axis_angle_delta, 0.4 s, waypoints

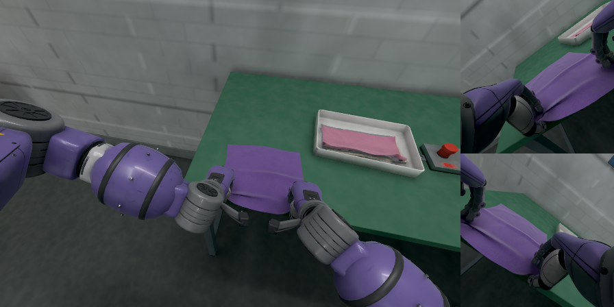R 419 -98 21, 15 0 -99, 99 0 15, 22, tips 16 26 125, 24 64 125, 6 62 126, -10 40 66. L 423 90 20, 16 0 -99, -99 0 -16, 20, tips 16 -27 125, 23 -61 126, 7 -63 125, -10 -40 66. Base. Head 12 50. Camera 139 16 541, 63 13 -77, 21 -98 0

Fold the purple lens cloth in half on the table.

right position: 0.0 0.0 0.0; gripper: 0.5; thumb: 0.0 1.0 0.0; index: 0.0 -0.7 0.0; middle: 0.0 -0.9 0.0; ring: 0.0 0.0 -0.1
left position: 0.0 0.0 0.0; gripper: 0.3; thumb: 0.0 -1.0 0.0; index: 0.0 1.0 0.0; middle: 0.0 0.9 0.0; ring: 0.0 0.0 -0.1
base: 0.0 0.0 0.0
